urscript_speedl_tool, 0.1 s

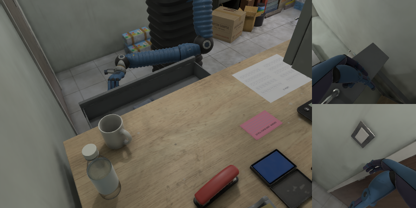R -611 261 1112, 0 100 0, -87 0 -49, 116, tips 15 -27 139, 23 111 142, 6 111 142, -11 112 137. L -290 764 822, -8 68 -73, 8 73 68, 13, tips 17 -21 144, 15 -64 142, 6 -34 80, -9 -32 70. Camera 777, -6 71 71, 100 9 0

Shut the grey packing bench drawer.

speedl(in_tool([0.001, 0.000, 0.000, 0.00, 0.00, 0.00]), a=5) # right
rq_move(0) # right
set_thumb([0.000, 0.000, 0.000]) # right
set_index([0.000, 0.000, 0.000]) # right
set_middle([0.000, 0.000, 0.000]) # right
set_ring([0.000, 0.000, 0.000]) # right
speedl(in_tool([-0.046, -0.044, 0.051, 0.07, -0.02, -0.02]), a=5) # left
rq_move(228) # left
set_thumb([0.000, 0.000, 0.000]) # left
set_index([0.000, 0.000, 0.000]) # left
set_middle([0.000, 0.000, 0.000]) # left
set_ring([0.000, 0.000, 0.000]) # left
